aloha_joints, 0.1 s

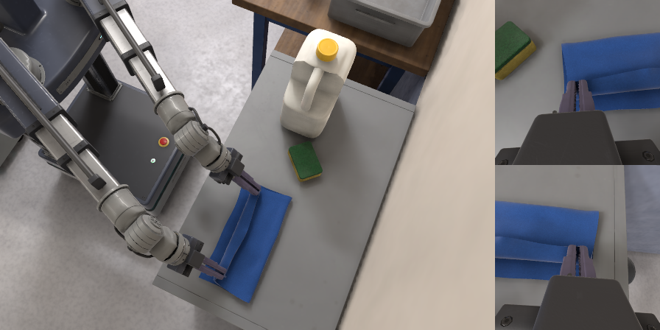R joints 22 78 95 19 -53 -29, 737 -381 42, 65 1 -76, 2 -100 0, 4. L joints -32 106 111 -25 -57 40, 728 -157 41, 65 1 -76, 1 -100 0, 4. Torso joints 634. Camera 823 -421 1042, -13 30 -95, 91 42 1
[-0.560, 0.106, 0.111, -0.431, -0.993, 0.704, 0.05, 0.382, 0.078, 0.095, 0.323, -0.926, -0.509, 0.05, 0.634]

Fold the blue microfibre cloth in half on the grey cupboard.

[-0.563, 0.104, 0.110, -0.433, -0.995, 0.707, 0.07, 0.385, 0.075, 0.092, 0.325, -0.927, -0.513, 0.07, 0.634]
